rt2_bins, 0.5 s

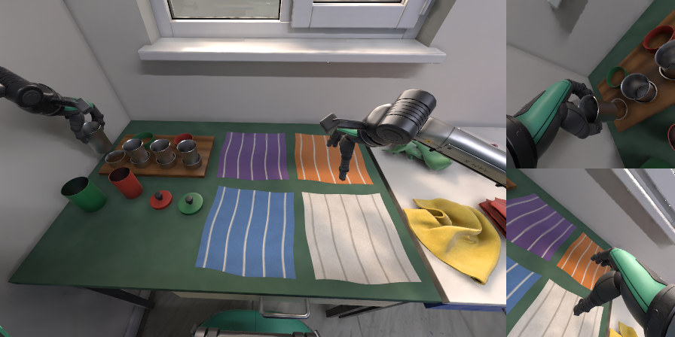R 495 -199 942, 0 0 -100, 100 0 0, 96, tips 15 -12 123, 21 106 124, 4 106 125, -13 107 122, -28 104 102. L 581 507 941, 1 25 -97, -100 0 -1, 48, tips 15 -15 124, 24 -79 126, 6 -77 125, -10 -43 56, -22 -42 51. Base. Camera 130 3 1309, 66 3 -75, 4 -100 0

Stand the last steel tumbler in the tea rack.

0 128 128 128 128 128 128 0 128 128 128 128 128 128 128 128 128 128 128 128 128 128 128 135 128 98 127 125 128 166 128 128 128 128 128 128 128 128 128 128 128 128 128 128 128 128 128 128
